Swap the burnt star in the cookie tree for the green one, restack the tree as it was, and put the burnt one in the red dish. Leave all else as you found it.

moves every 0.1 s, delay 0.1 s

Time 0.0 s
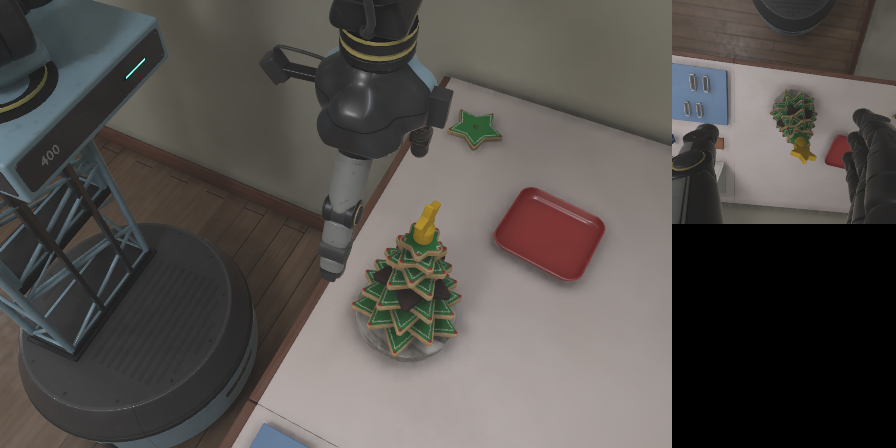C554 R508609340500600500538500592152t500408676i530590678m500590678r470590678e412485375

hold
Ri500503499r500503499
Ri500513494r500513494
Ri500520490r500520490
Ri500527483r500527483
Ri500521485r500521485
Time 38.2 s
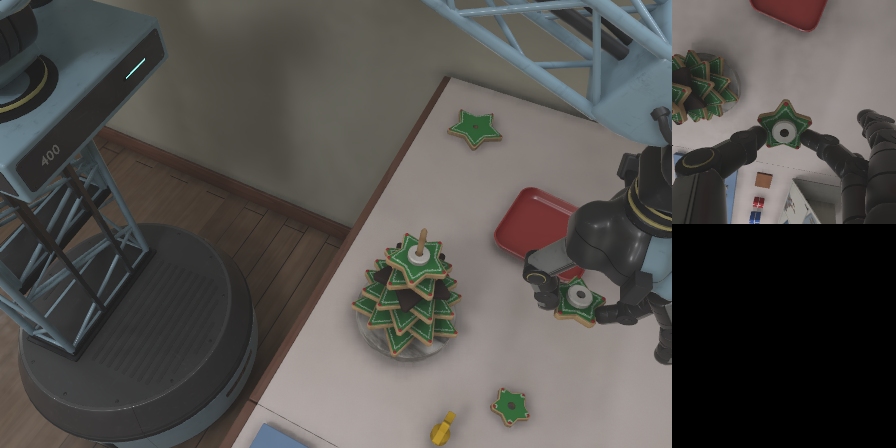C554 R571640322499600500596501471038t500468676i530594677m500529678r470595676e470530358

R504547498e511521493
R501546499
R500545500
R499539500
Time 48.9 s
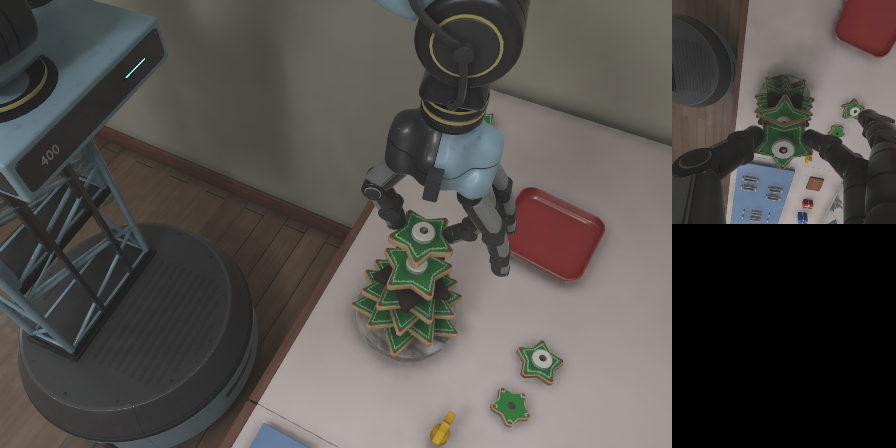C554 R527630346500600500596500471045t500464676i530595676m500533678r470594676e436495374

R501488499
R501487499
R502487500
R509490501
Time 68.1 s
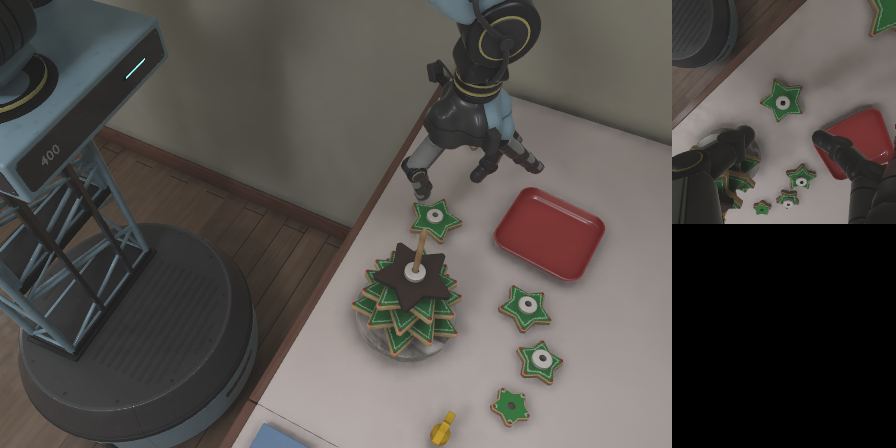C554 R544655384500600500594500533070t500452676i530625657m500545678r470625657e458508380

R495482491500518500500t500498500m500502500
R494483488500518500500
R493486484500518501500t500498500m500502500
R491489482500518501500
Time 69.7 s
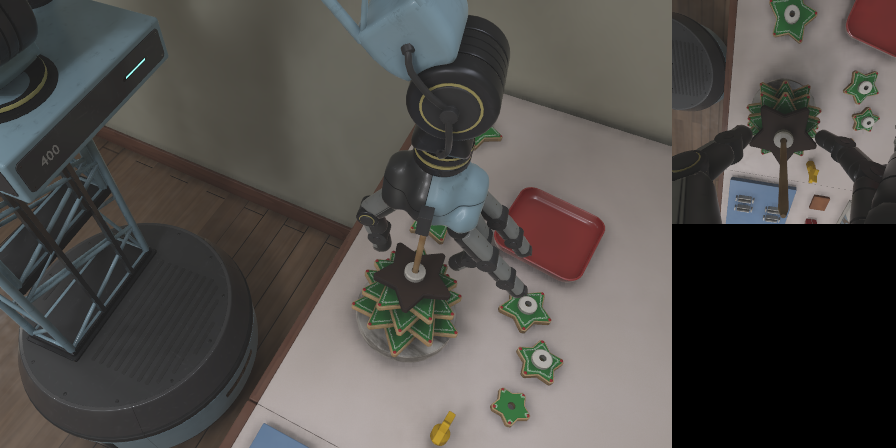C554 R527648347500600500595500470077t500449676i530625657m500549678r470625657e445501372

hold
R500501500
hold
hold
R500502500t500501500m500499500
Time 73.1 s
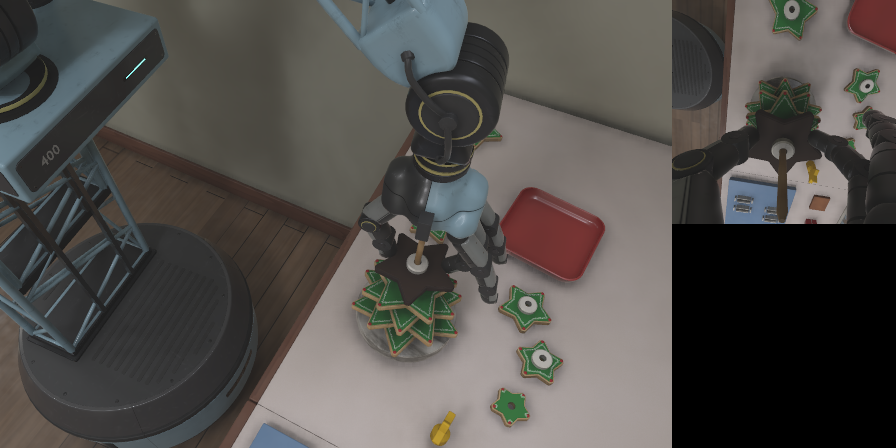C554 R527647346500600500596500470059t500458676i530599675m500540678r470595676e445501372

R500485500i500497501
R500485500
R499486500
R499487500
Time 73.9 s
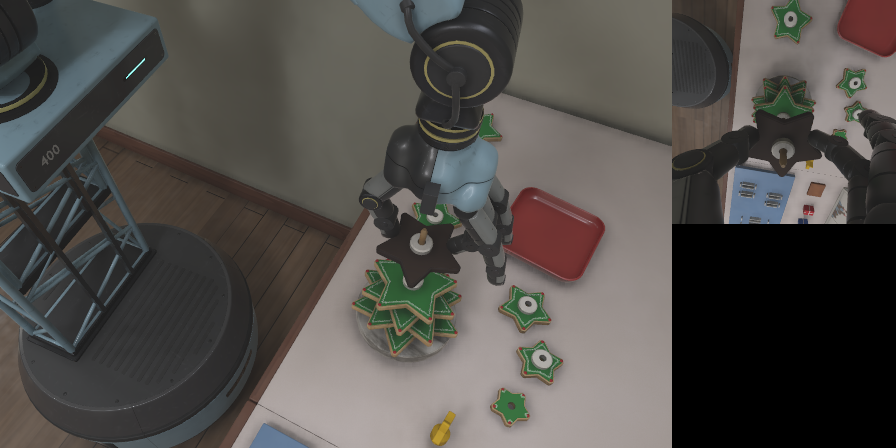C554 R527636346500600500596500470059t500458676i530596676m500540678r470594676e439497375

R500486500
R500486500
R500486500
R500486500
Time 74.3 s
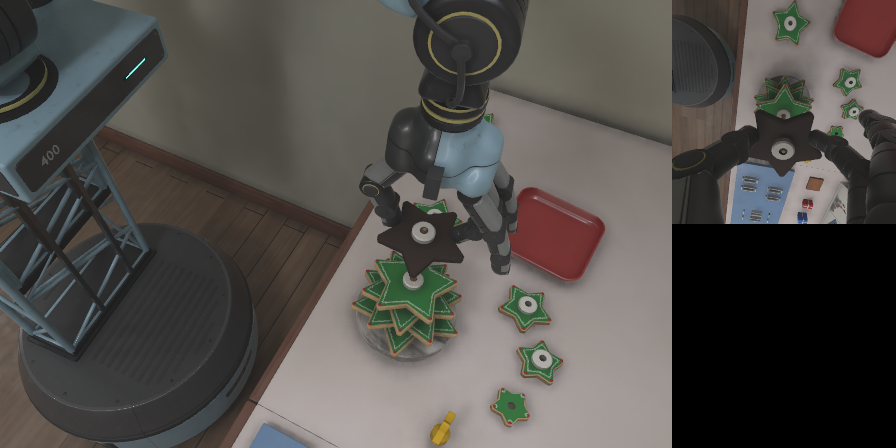C554 R527630346500600500596500470059t500458676i530596676m500540678r470594676e437495376

R500486500
R501486501
R506488503
R513492507
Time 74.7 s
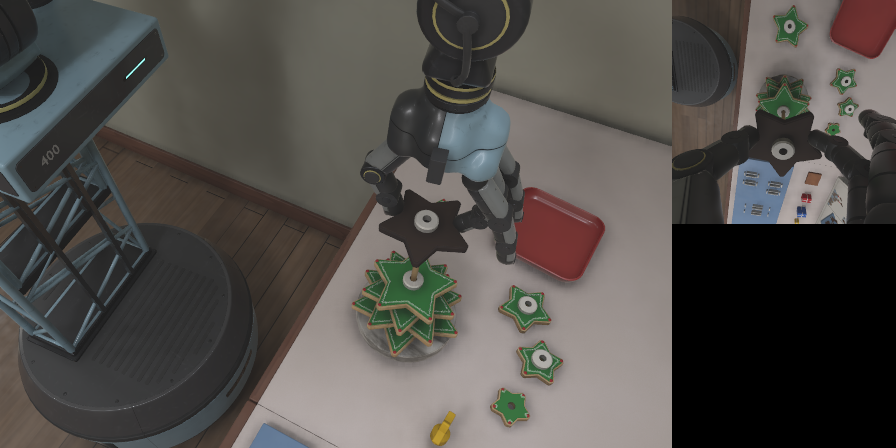C554 R527624346500600500596500470059t500458676i530596676m500540678r470594676e434493377

R521496512
R528499516500501501500
R533500519500503500500
R538501520500504500500
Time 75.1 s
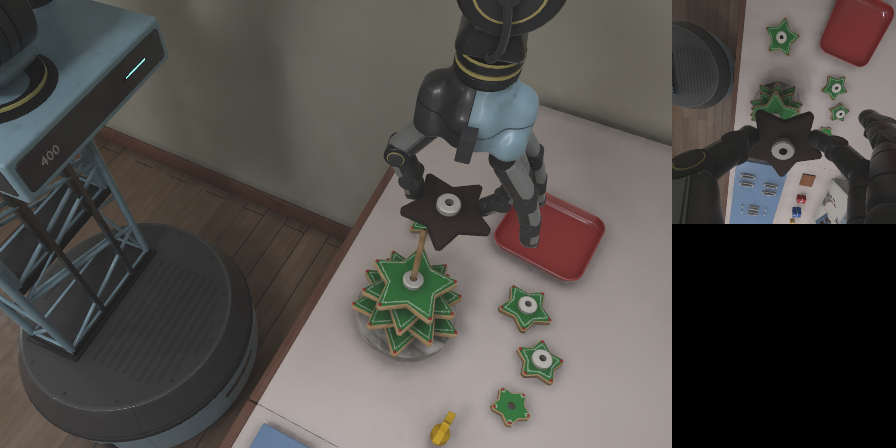C554 R535622351500600500595500470058t500458676i530596676m500540678r470594676e439496378

R540499521500505500500e526516502
R540499523500505500500
R540500523500505499500
R540501523500506499500
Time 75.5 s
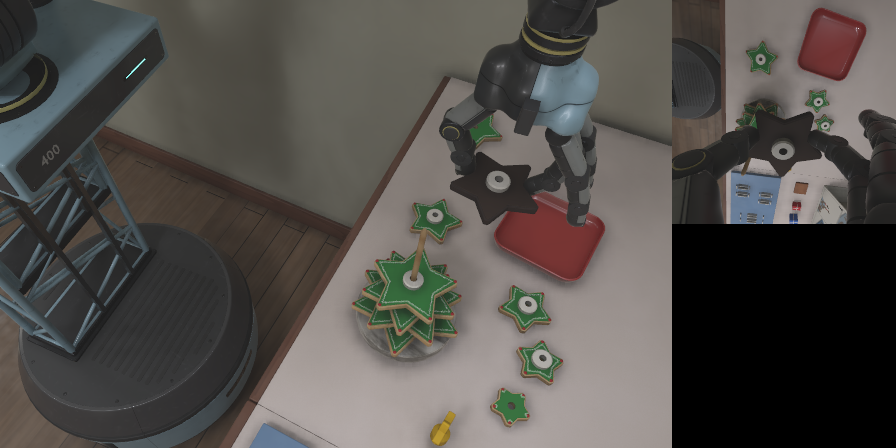C554 R552622360499600500593501463058t500458676i530596676m500540678r470594676e450502379

R540503523500506499500
R540506522500506499500
R540510522500506499500
R539515521500506499500
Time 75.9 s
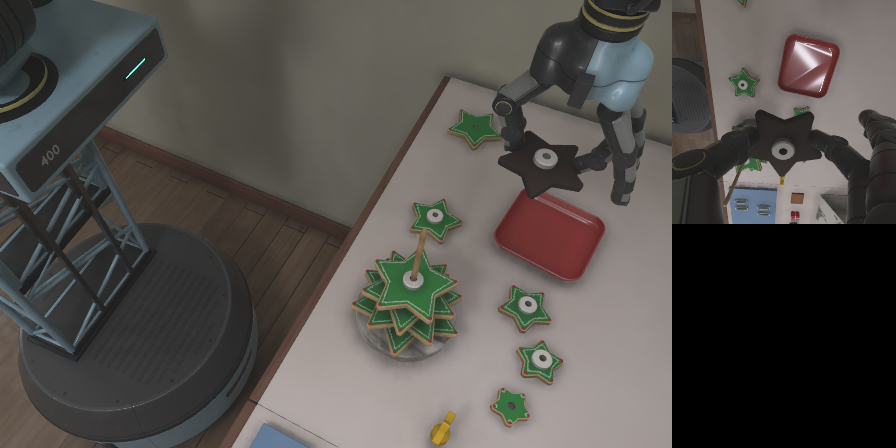C554 R568623370499600500589501455058t500458676i530596676m500540678r470594676e462511383

R535522519500506500500
R530527517500506499500
R525533515500505499500
R520537511499504499500
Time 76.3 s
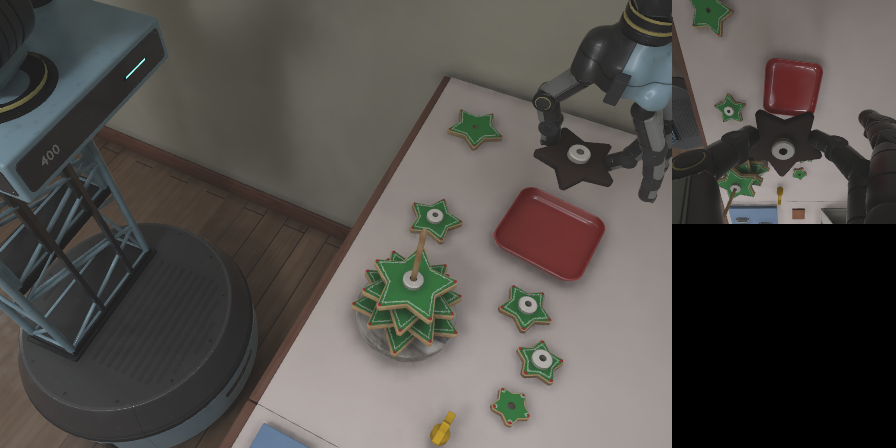C554 R584631378499600500585501447058t500458676i530596676m500540678r470594676e475524387

R516542508499503499500
R511544505500502499500
R506545502
R503545501
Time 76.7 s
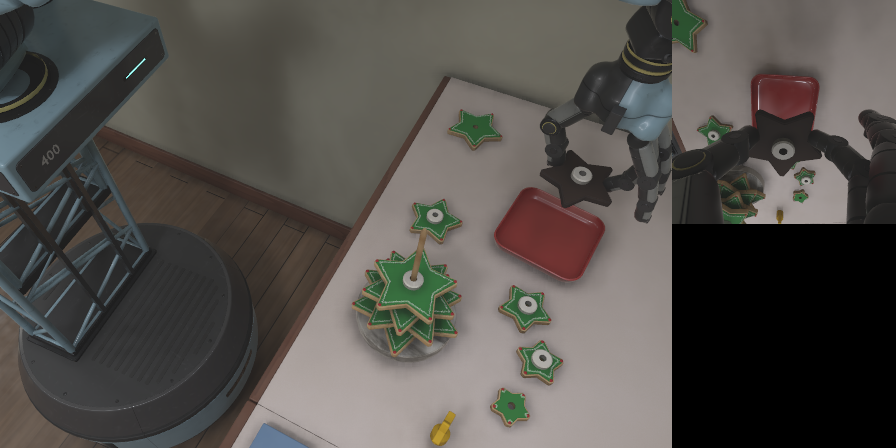C554 R591649382499600500582501443058t500458676i530596676m500540678r470594676e484537389

R501543501
R500539501
R500532500
R500526500
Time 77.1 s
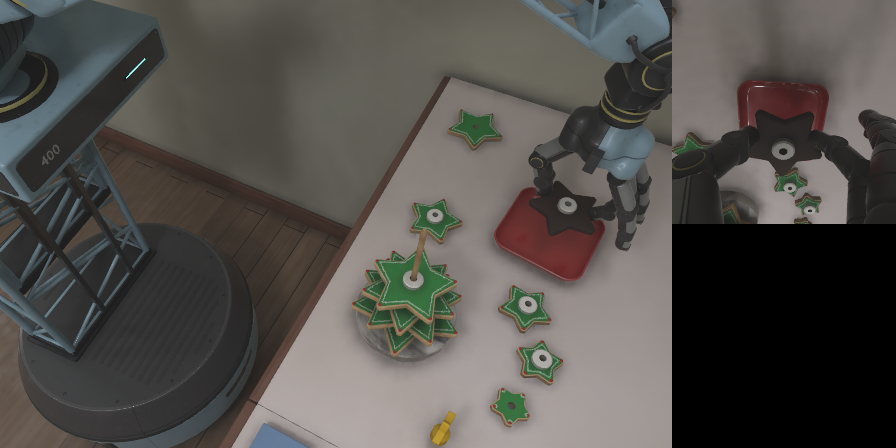C554 R592667383499600500582501443058t500458676i530596676m500540678r470594676e489545389

R500519500
R500513500
R500507500
hold
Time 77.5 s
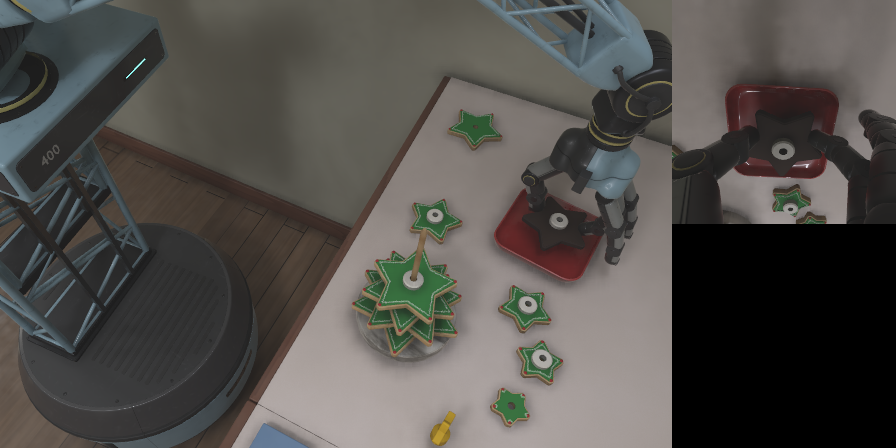C554 R592676383500600500582500443058t500458676i530596676m500540678r470594676e491550389

hold
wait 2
R500501500
R500503500
R499506500
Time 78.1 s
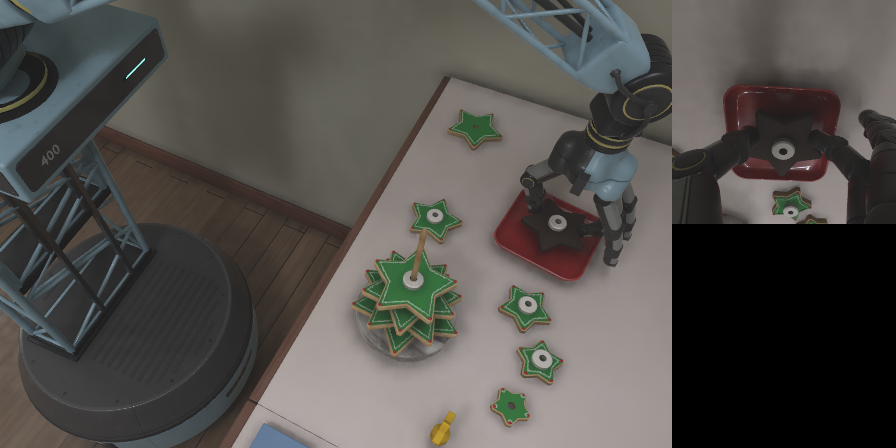C554 R592677383500600500582500443058t500458676i530596676m500540678r470594676e491550389

R499508500
R500507500
R500506500
R500505500
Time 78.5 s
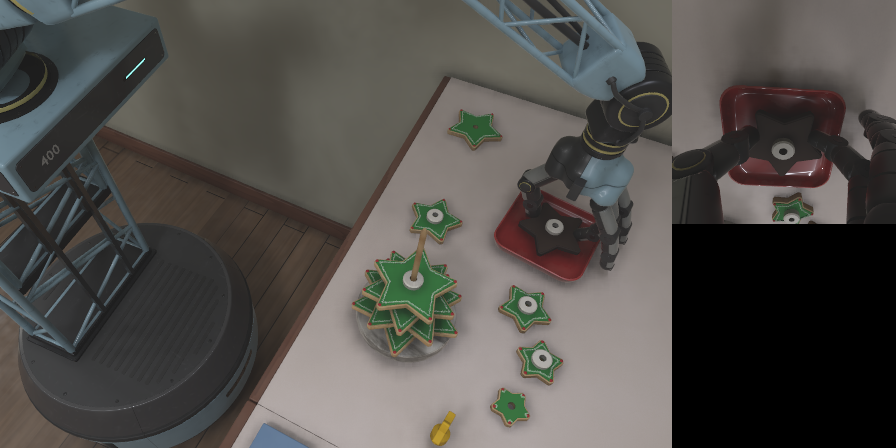C554 R592680383500600500582500443058t500458676i530596676m500540678r470594676e492552389

R499504500
R500503500
R500502500
R500502500
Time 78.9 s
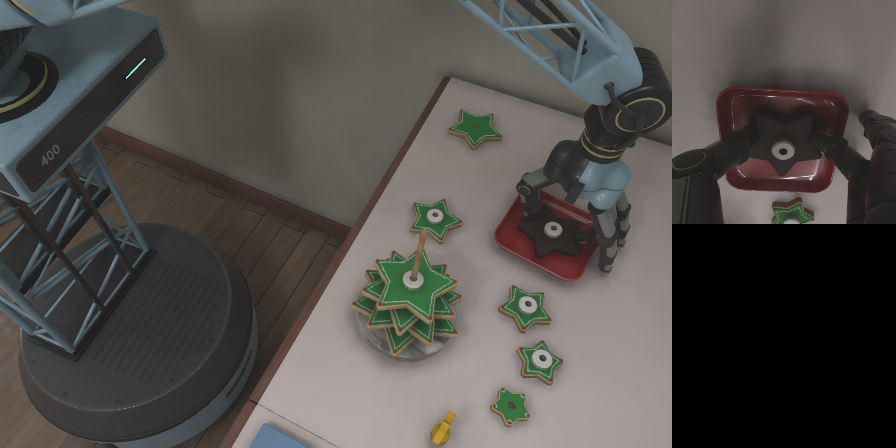C554 R592682383500600500582500443058t500458676i530596676m500540678r470594676e493553389

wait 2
Rt500505499m500492499
Rt500500501m500499500
Rt500499500m500501500
hold
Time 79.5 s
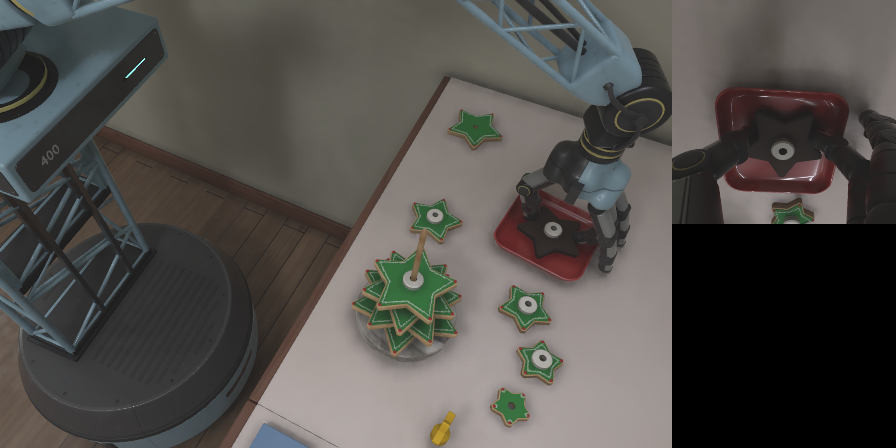C554 R592682383500600500582500443060t500457676i530596676m500540678r470594676e493553389

Rt500499500m500501500
Rt500499500m500501500
Rt500496500m500504500
Rt500495500m500505500
Rm500505500
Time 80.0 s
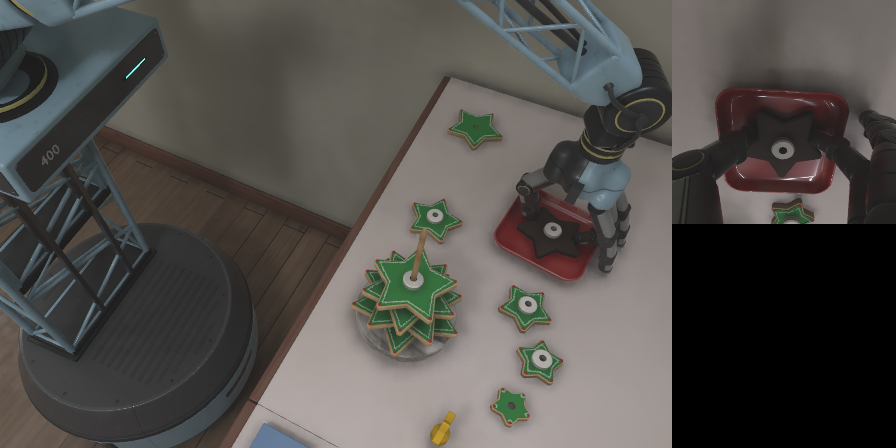C554 R592682383500600500582500443064t500455676i530596676m500542677r470594676e493553389

Rt500496500
hold
Rm500503501
hold
Rm500502501
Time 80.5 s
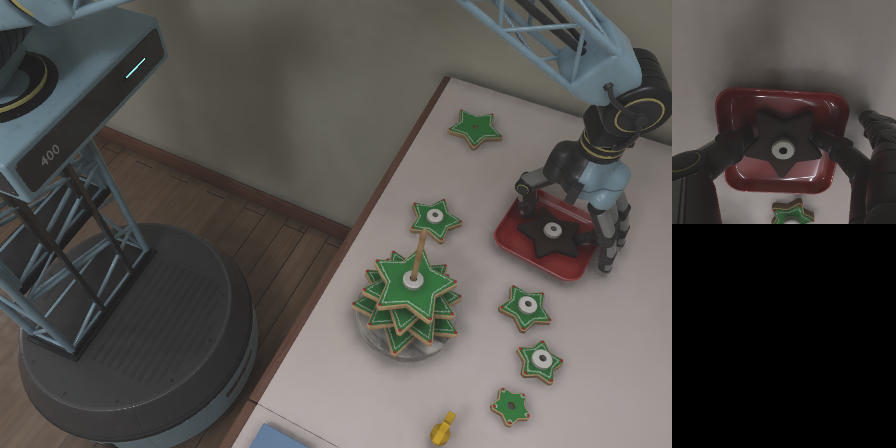C554 R592682383500600500582500443071t500451676i530596676m500545677r470594676e493553389

Rt500501500i500528482m500497500r500530481
R500500499t500505500i500524486m500490499r500525485
R500498499t500509499i500509494m500485498r500510494
R500496500t500509499i500494505m500487498r500492505
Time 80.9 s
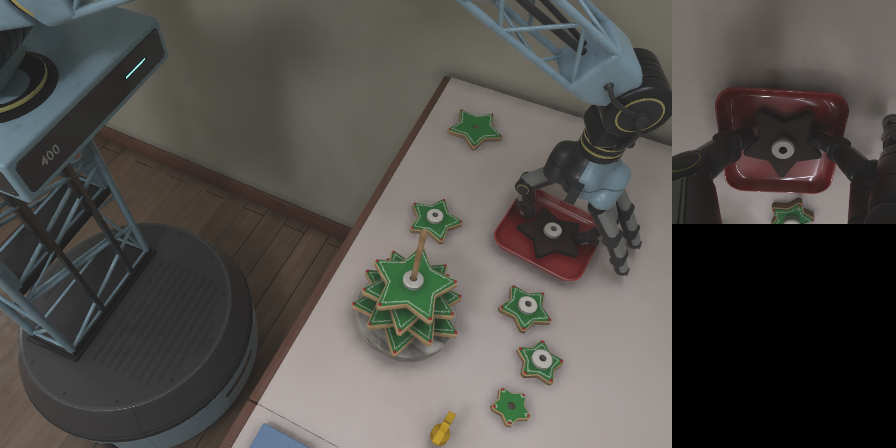C554 R592682383500600500582500443064t500453675i530618663m500540677r470617663e493553389

R499493500i500492506r500492505
R499490500t500509499i500492505m500492499r500492505
R499488499t500505500i500498501m500497501r500493504
R498487497t500496501i500517486m500511502r500517488
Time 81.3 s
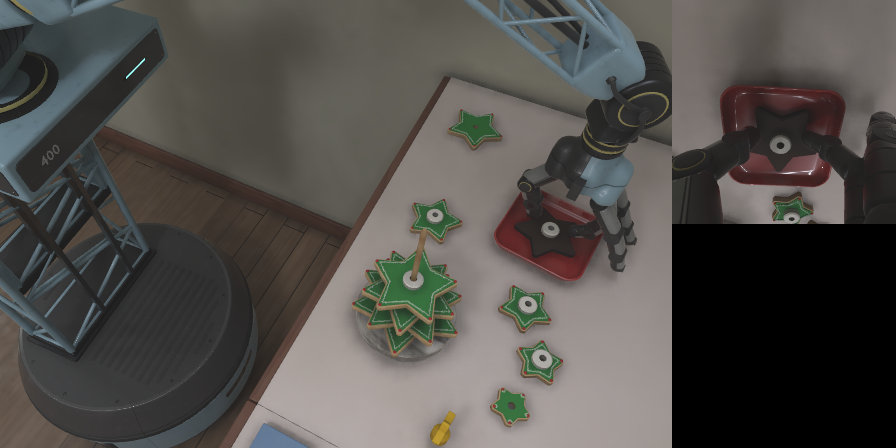C554 R591679383500600500582500443046t500461675i530605672m500530676r470607670e492551389

R496488494t500491501i500521484m500516502
R495492493
R496496494
R498498497
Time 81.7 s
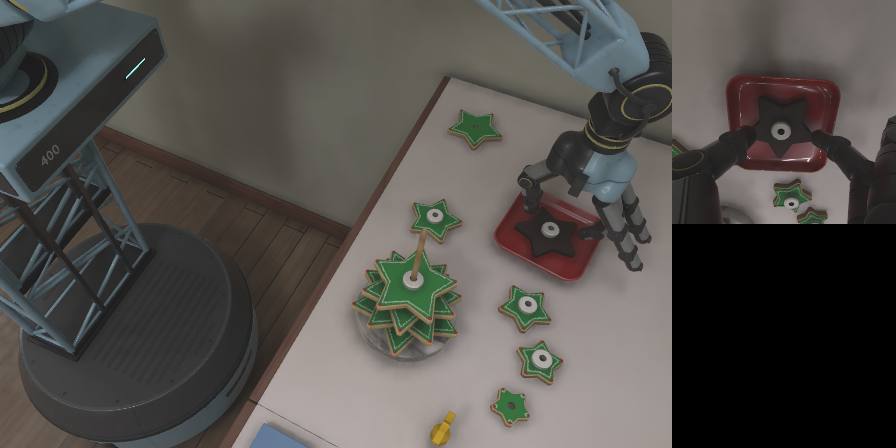C554 R590674380500600500582500443067t500454676i530621660m500544678r470624658e490548388

Ri500504496
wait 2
Rt500497501i500504496m500503501
Rt500488504m500514503
Rt500470504m500523503
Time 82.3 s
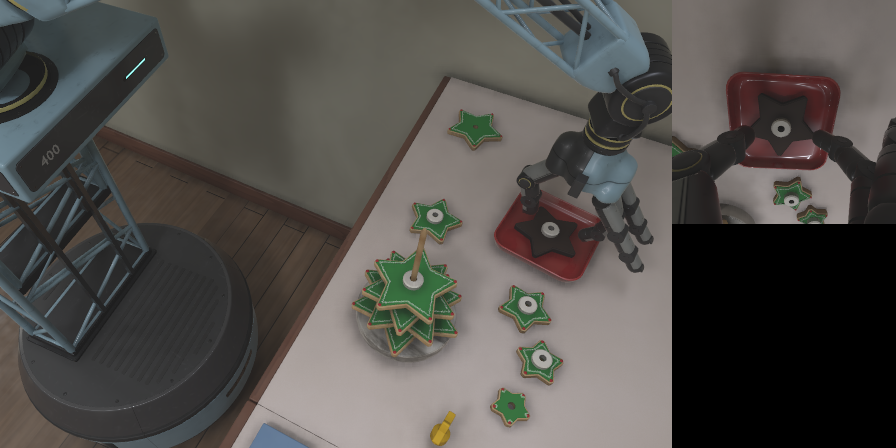C554 R590674380500600500582500443070t500452676i530622660m500546678r470625657e490547388

Rt500463501m500536500
Rt500467497m500532497
Rt500483496
Rt500491497
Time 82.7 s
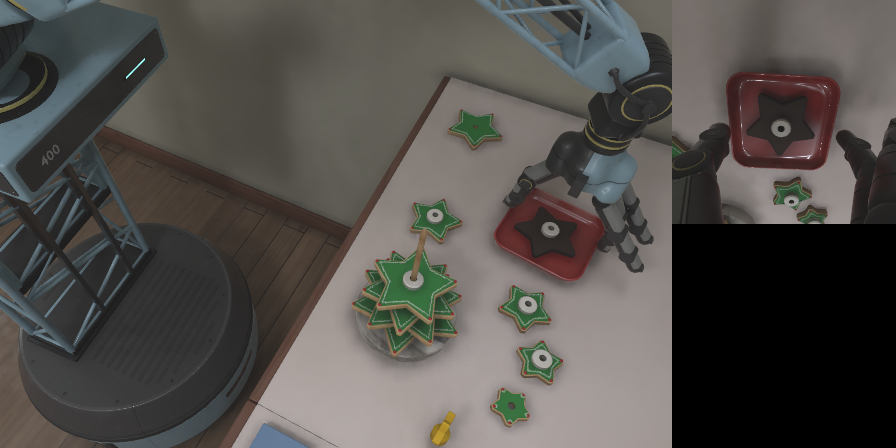C554 R590674380500600500582500443143t500416679i530622660m500582680r470625657e490547388

Rt500494497
Rt500497499
Rt500502500i500503497m500497500
Rt500505500m500495500
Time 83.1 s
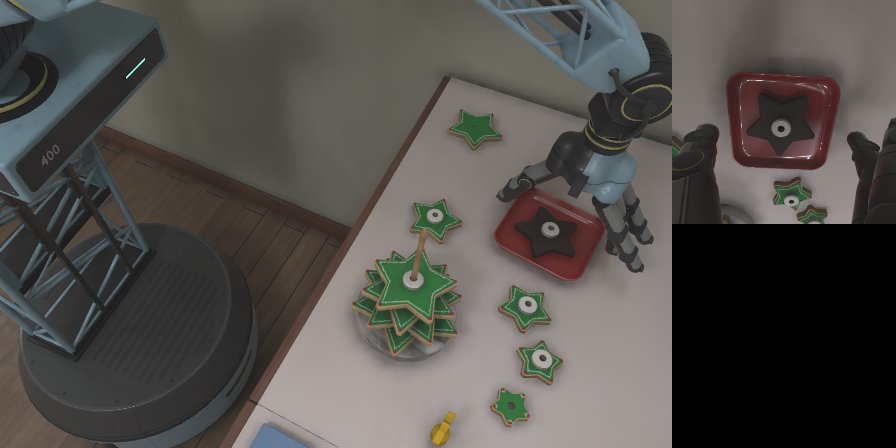C554 R590674380500600500582500443152t500407676i530622660m500590678r470625657e490547388

hold
Rt500500499m500499500
Rt500503501i500502498m500494502r500499501
Rt500501500i500504497m500499500r500500499
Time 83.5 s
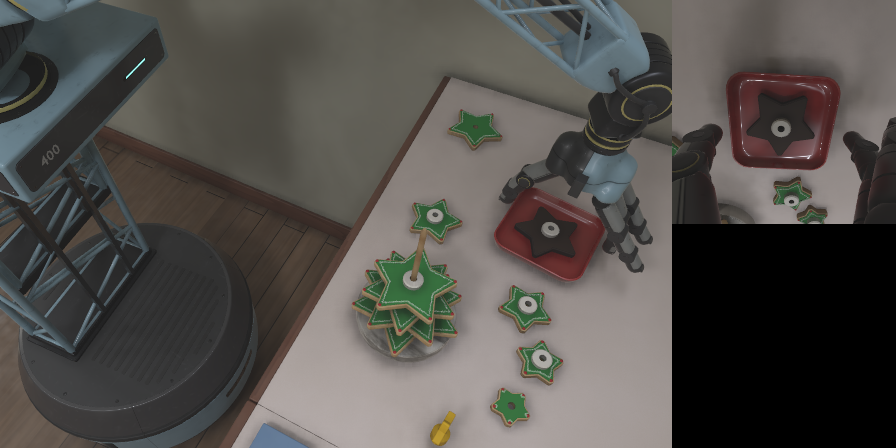C554 R590674380500600500582500443150t500412676i530621660m500585679r470625657e490547388

Rt500504500m500497499
R500501500t500504499r500501499
Rm500497499
Rt500503500m500497500
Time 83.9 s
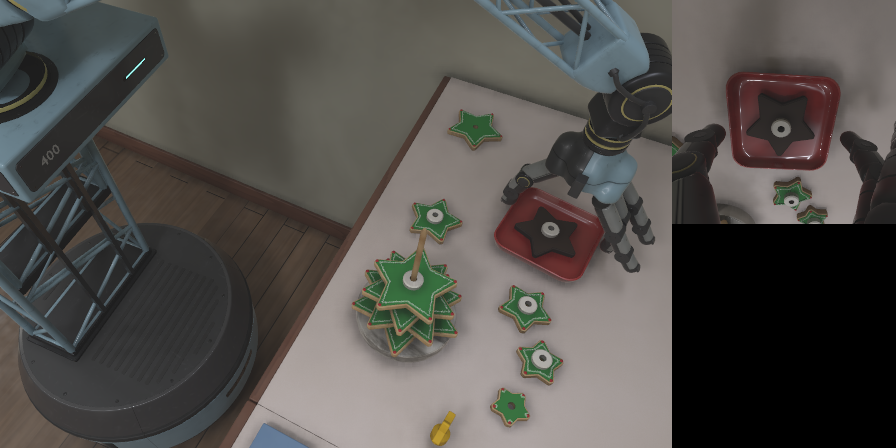C554 R590674380500600500582500443141t500416676i530624657m500581678r470621660e490547388

Rt500501501m500497501r500503497
Rt500504502i500496503m500492502r500500499
Rt500502500i500500499m500500499r500503498
Ri500501500m500498500r500503497
Rt500505500i500497503m500493501r500501499
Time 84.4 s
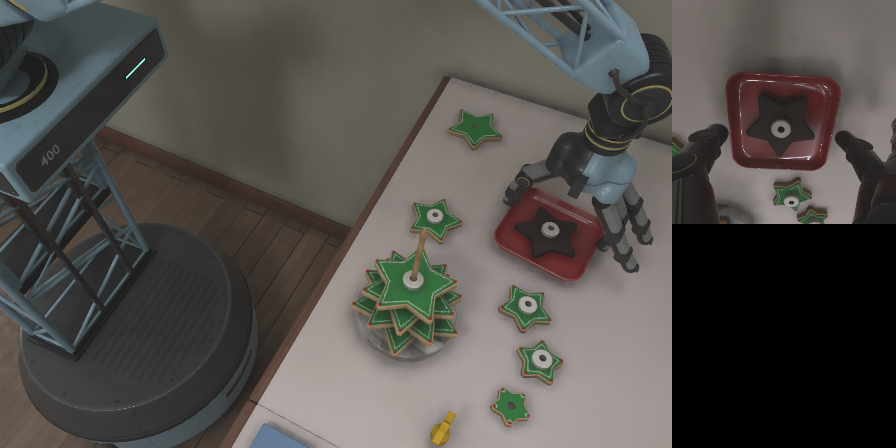C554 R590674380500600500582500443132t500420677i530622659m500575679r470620661e490547388

Rt500501499i500501499m500499499r500504496
Rt500503499m500498499
Rt500503499
Rt500501500i500501499m500497500r500505496
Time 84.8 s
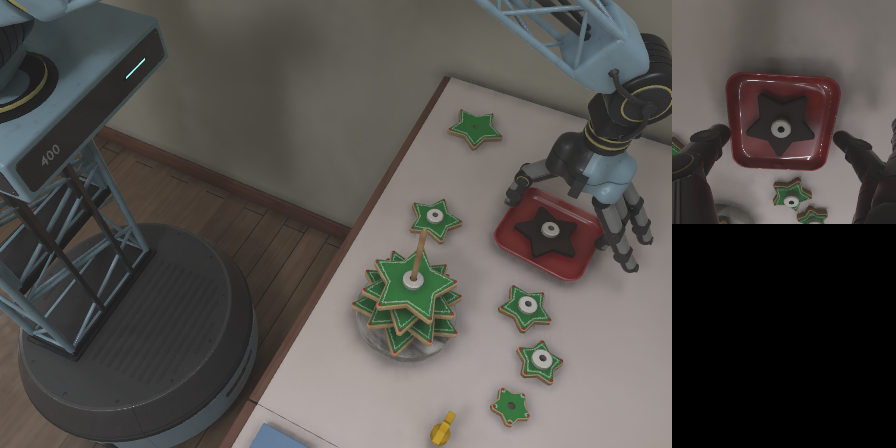C554 R590674380500600500582500443127t500422676i530623658m500573678r470620661e490547388

Rt500505501i500498502m500490501r500502498
Rt500502500i500501500m500498500r500504496
R500501499t500504500m500497500
Rt500503499
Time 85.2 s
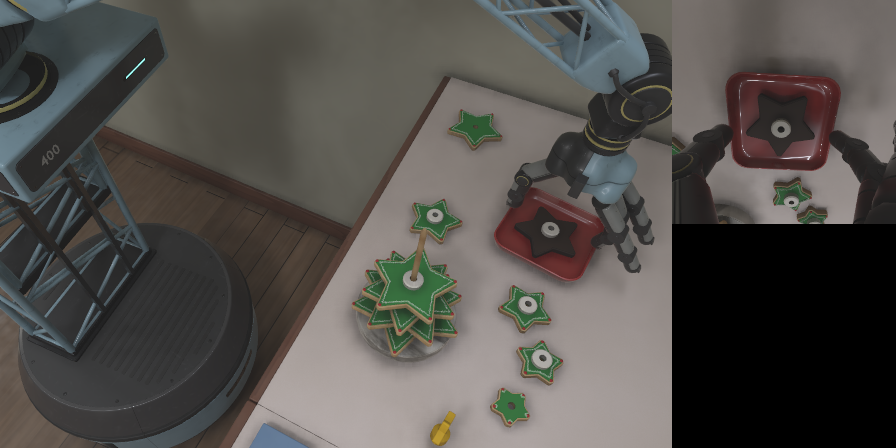C554 R590674380500600500582500443117t500426677i530624657m500566679r470622659e490547388

Rt500503500
Rt500504500
Rt500502500i500499501m500495500r500499501
Rt500501500i500499500m500500499r500500501
Rt500501500m500499500
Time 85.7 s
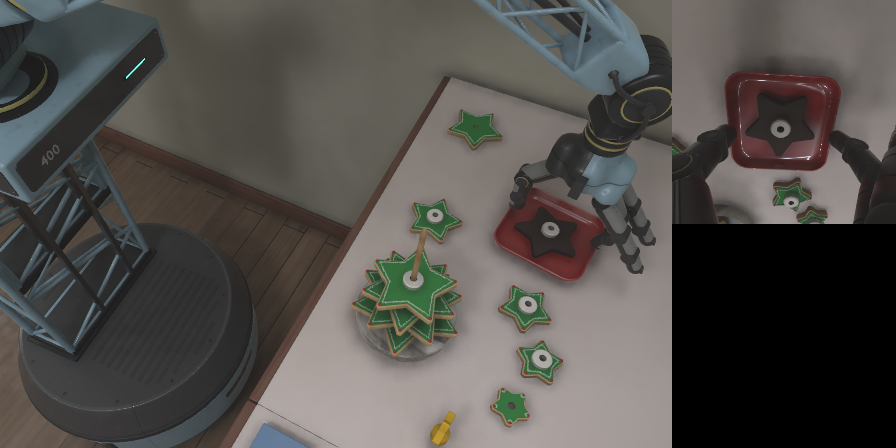C554 R590675380500600500582500443111t500430676i530625657m500565678r470625657e490548388

Rt500505500i500499501m500494500r500497503
Rt500503500i500503497m500496500r500499500
R500500500t500505500m500497500
hold
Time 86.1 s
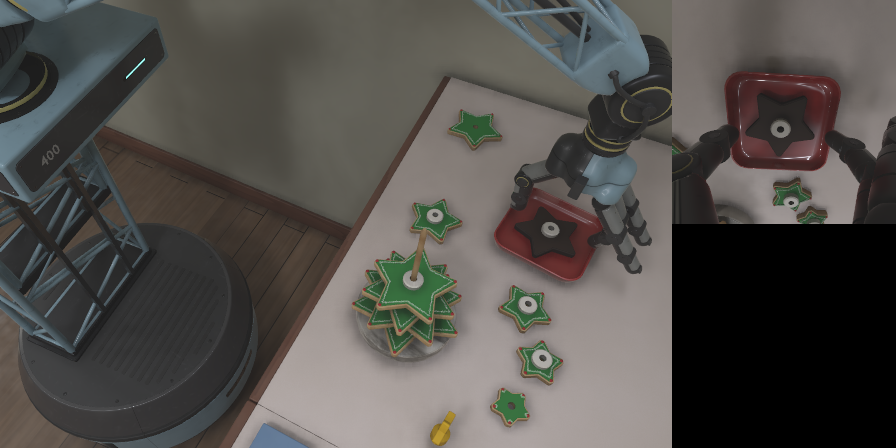C554 R590675380500600500582500443104t500433676i530621660m500560678r470622659e490548388

Rt500503500i500504496
Rt500499500m500497500
Rt500504500i500502498m500491500r500503497
Rt500502500i500505496m500501500r500505495
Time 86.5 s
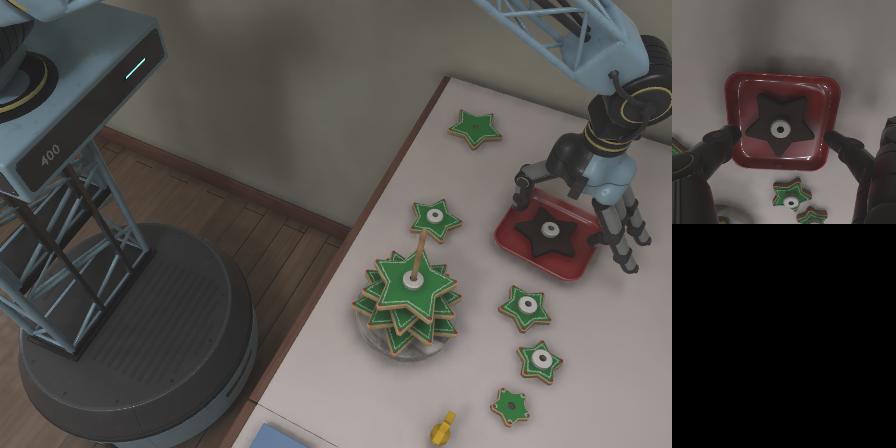C554 R590675380500600500582500443100t500435676i530620661m500559678r470619662e490548388

Rt500505500m500499500
R500500500t500504500m500498500
Rt500504500
Rt500504500
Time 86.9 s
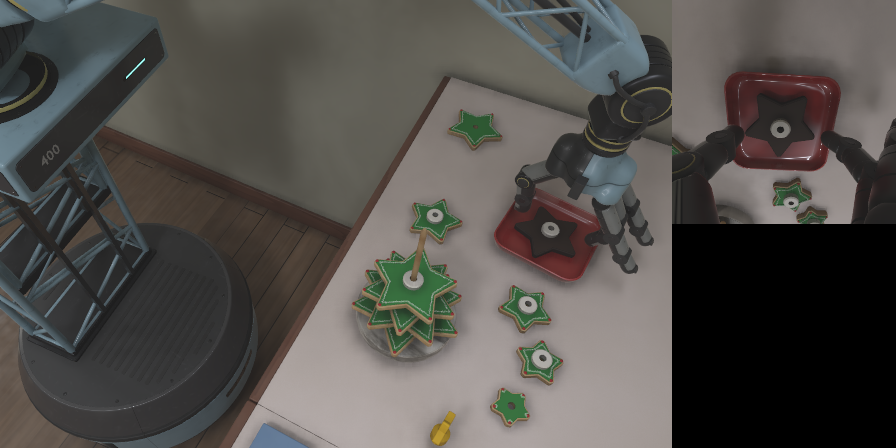C554 R590675380500600500582500443092t500440676i530623659m500555678r470619662e490548388

Rm500499500
Rt500501500i500501499m500495500r500505495
Rt500499500i500502498m500499500r500506495
hold
R500500500t500503500i500501499m500495500r500504496
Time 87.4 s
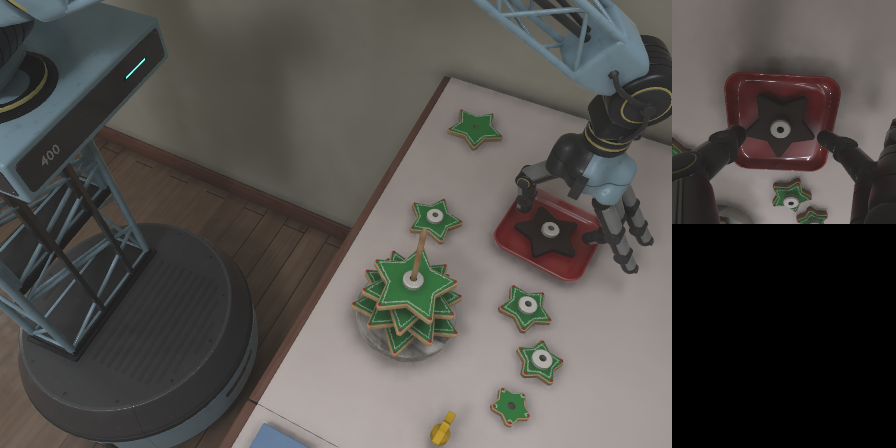C554 R590675380500600500582500443087t500442676i530622659m500552678r470621661e490548388

R500501500t500501500i500502498m500498500r500503497
Rt500504500m500496500
Rt500504500
Rt500504500
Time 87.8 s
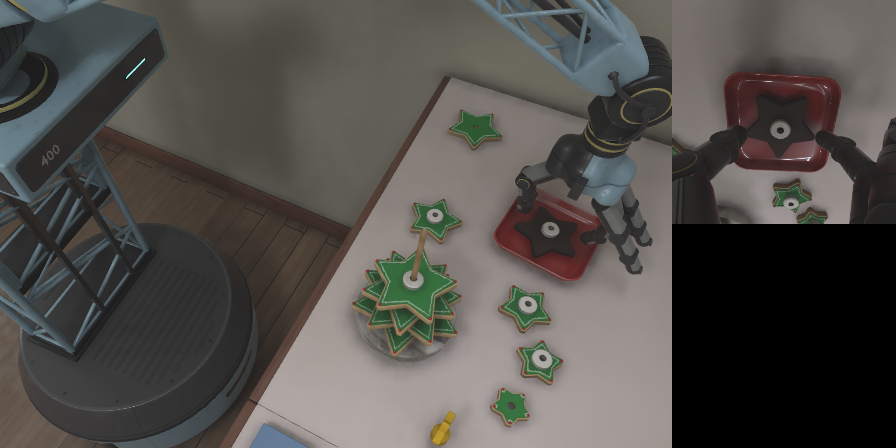C554 R590675380500600500582500443081t500444676i530622660m500549678r470624657e490548388

Rt500505500
Rt500501500m500497500
Rt500505499i500501499m500492499r500497503
Rt500502500i500503497m500497497r500501500
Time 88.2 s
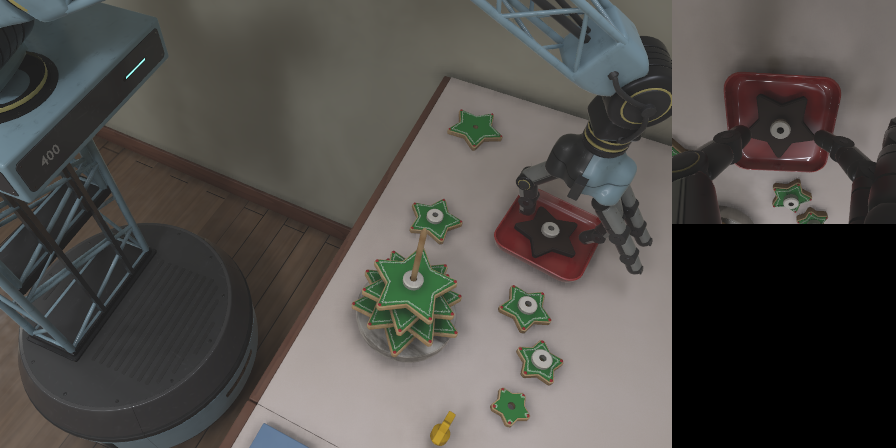C554 R590675380500600500582500443075t500448676i530621660m500546678r470625657e490548388

Rt500505497m500497493
Rt500505495r500501499
Rt500506493
Rt500503500i500503497m500497500r500499500
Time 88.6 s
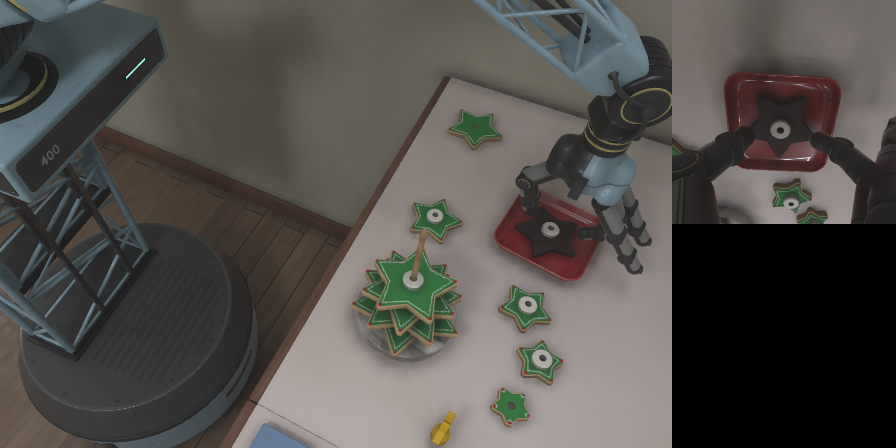C554 R590675380500600500582500443064t500454673i530621660m500541672r470624658e490548388

Rt500501498i500504496m500500499r500501499
Rt500503494i500504496m500497494
R499501500t500504492m500497492
Rt500504492m500496492
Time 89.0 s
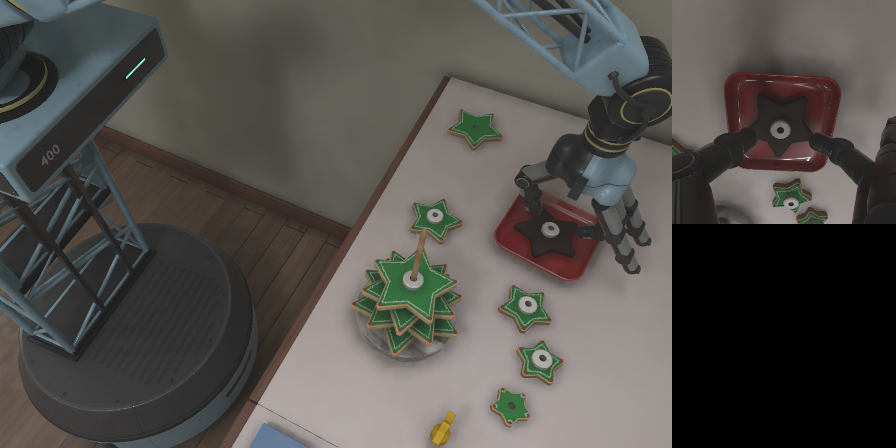C554 R590675380500600500582500443057t500458668i530620661m500538668r470622659e490548388

hold
Rt500501496m500499498
Rt500501500m500499499
Rt500500504i500503497m500495499r500500499
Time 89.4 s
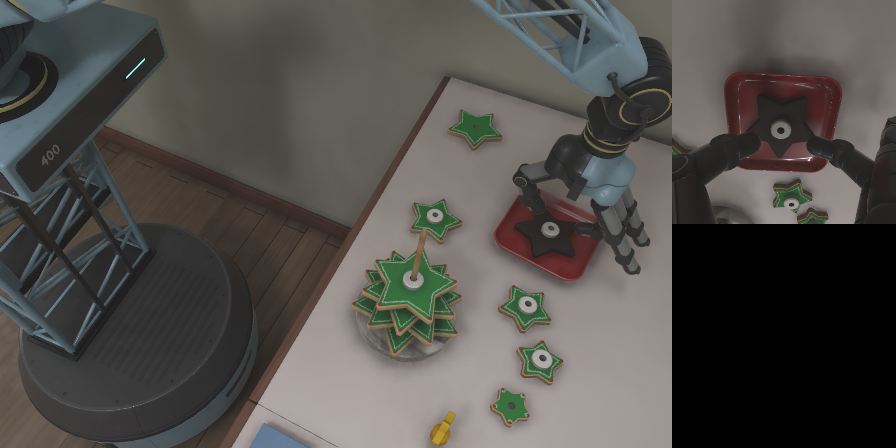C554 R590676380500600500582500443050t500462660i530620661m500535662r470623659e490548388

Rt500500501i500505496m500501500r500502498
Rt500504497m500498499
R500500500t500505496m500497499
hold
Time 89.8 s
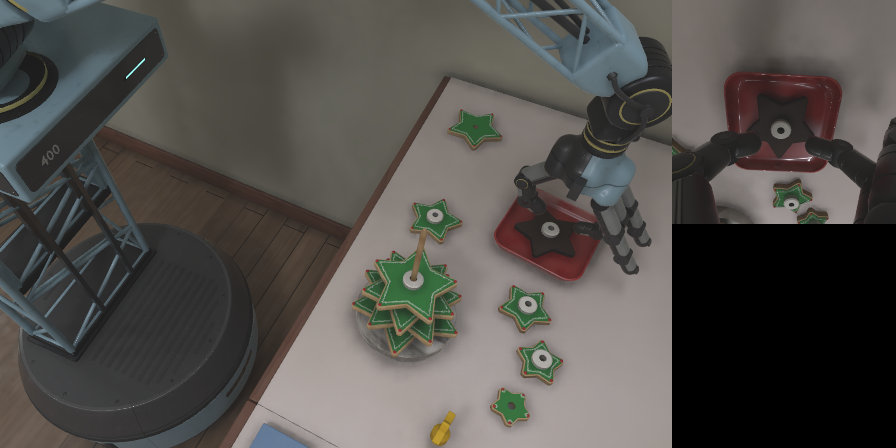C554 R590676380500600500582500443046t500464660i530622659m500533661r470621660e490548388

hold
R500500500m500498500
Rt500502500m500499500
Rt500502500i500502498r500504496
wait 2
Ri500503497
hold
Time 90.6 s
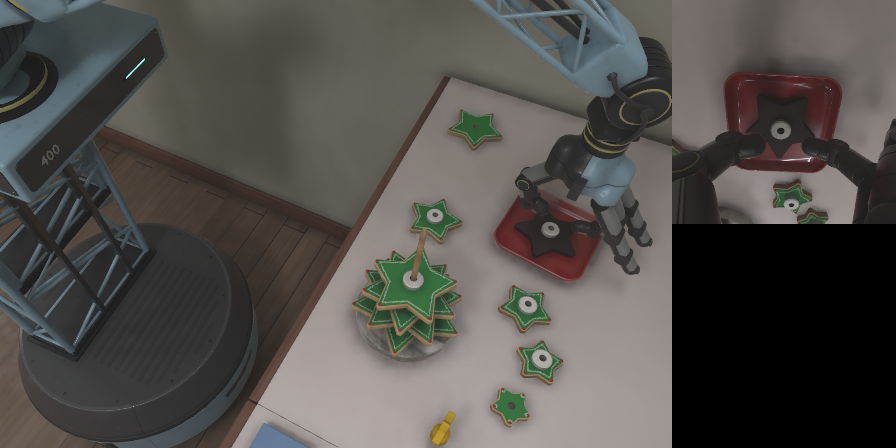C554 R590676380500600500582500443038t500468658i530623659m500530660r470622660e490548388

hold
R499501500
R499503500
R498506501
R498508502
R498509502
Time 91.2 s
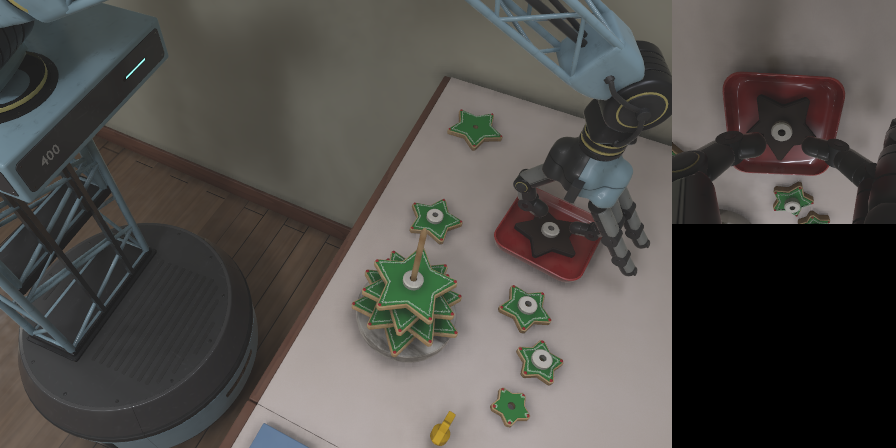C554 R589677380500600500582500443038t500468658i530623659m500530660r470622660e490548388

R498509501
R499508500
R500506499
R500504499
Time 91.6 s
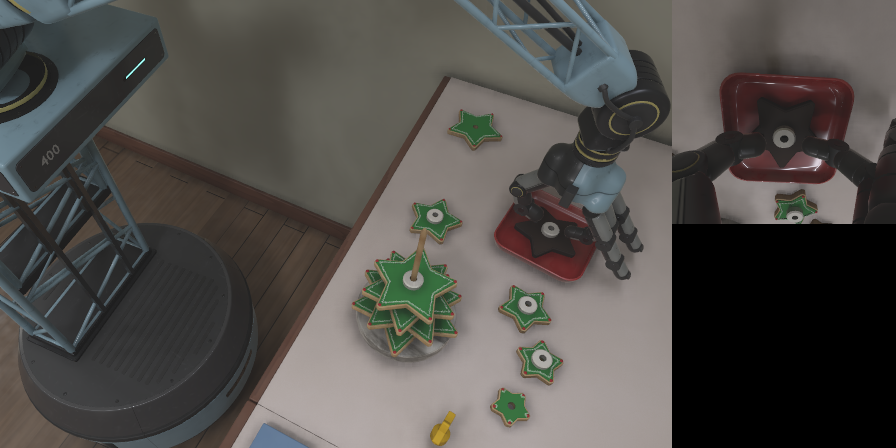C554 R589681380500600500582500443038t500468658i530623659m500530660r470622660e491550388

R500503500
R500503500
R500503500
hold
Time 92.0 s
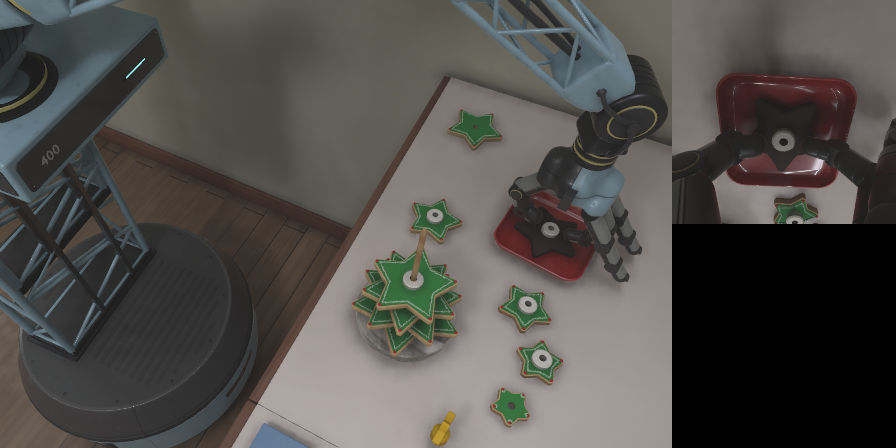C554 R589683380500600500582500443038t500468658i530623659m500530660r470622660e492551388

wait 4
Rt500502500i500502498m500498500r500503497
R500500500t500505500m500495500
Rm500495500
Rt500504500m500495500
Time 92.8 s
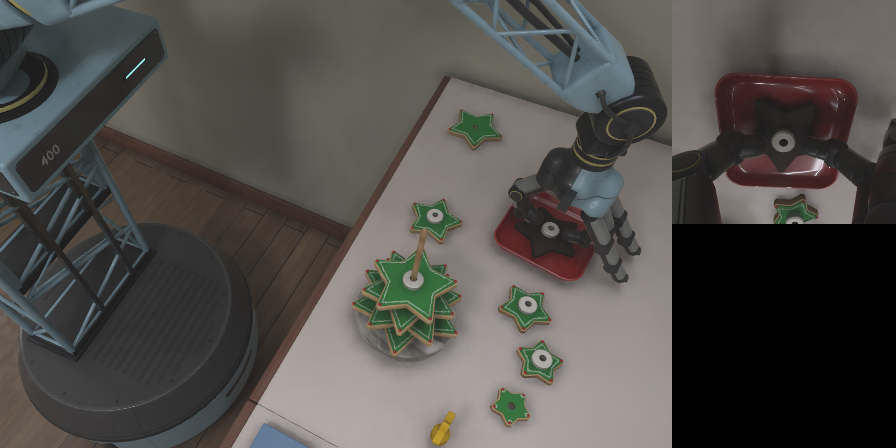C554 R589683380500600500582500443034t500470658i530622660m500528660r470621660e492551388

Rt500503500m500495500
Rt500503499m500495500
Rt500503499m500495500
Rt500504500m500499500
